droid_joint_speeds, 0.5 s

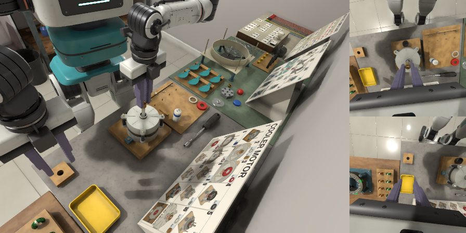R joints 103 47 -96 84 98 -94 30, 521 -287 200, 0 0 -100, -13 99 0, 39. L joints 93 11 -83 87 92 -98 88, 446 -7 184, 0 0 -100, -19 98 0, 19. Torso joints 369. Base. Camera 815 -254 654, -43 48 -76, 62 77 13

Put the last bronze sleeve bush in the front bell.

[0.00, 0.00, 0.00, 0.00, 0.00, 0.00, 0.00, 0.69, -0.04, 0.00, -0.03, 0.00, -0.03, 0.03, -0.01, 0.92, 0.000, 0.000, 0.000, 0.000]
